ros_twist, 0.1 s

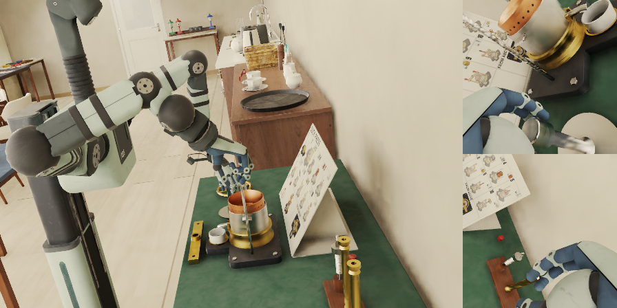R 455 -368 380, 0 0 -100, 91 42 0, 19, tips 13 23 104, 20 55 105, 5 55 105, -8 34 55. L 388 220 91, 0 0 -100, -70 71 0, 42, tips 12 -12 105, 20 -66 105, 6 -67 105, -9 -34 55. Base. Camera 518 -1234 759, -6 94 -34, 99 1 -15

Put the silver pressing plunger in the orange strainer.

right_twist: {linear: {x: 0.000, y: 0.000, z: 0.000}, angular: {x: 0.00, y: 0.00, z: 0.00}}
right_gripper: {position: 0.019}
right_thumb: {thumb_x: 0.000, thumb_y: 0.000, thumb_z: 0.000}
right_index: {index_x: 0.000, index_y: 0.000, index_z: 0.000}
right_middle: {middle_x: 0.000, middle_y: 0.000, middle_z: 0.000}
right_ring: {ring_x: 0.000, ring_y: 0.000, ring_z: 0.000}
left_twist: {linear: {x: 0.000, y: 0.000, z: 0.000}, angular: {x: 0.00, y: 0.00, z: 0.00}}
left_gripper: {position: 0.041}
left_thumb: {thumb_x: -0.001, thumb_y: -0.010, thumb_z: 0.000}
left_index: {index_x: 0.000, index_y: 0.000, index_z: 0.000}
left_middle: {middle_x: 0.000, middle_y: 0.000, middle_z: 0.000}
left_ring: {ring_x: 0.000, ring_y: 0.000, ring_z: 0.000}
cmd_vel: {linear: {x: 0.000, y: 0.000}, angular: {z: 0.00}}
